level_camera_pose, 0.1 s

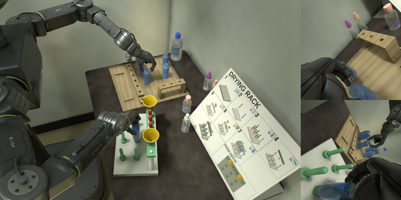R -69 762 531, 43 90 1, -2 0 100, 28, tips 13 18 105, 20 58 106, 5 59 105, -8 35 50, -18 35 45. L -25 780 899, 0 100 0, -98 0 -19, 32, tips 12 -17 105, 20 -62 106, 5 -61 105, -8 -34 56, -18 -33 50. Base. Camera 875, -1 75 67, 100 1 0
R483690383543590501498500600028t500500500i500500500m500500500r500500500l500500500 L494695475500600500402500481032t500500500i500500500m500500500r500500500l500500500 B500500500

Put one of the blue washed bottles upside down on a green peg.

R483691383543591501498500600029t500499500i500501500m500501500 L494695474500600500402500481032
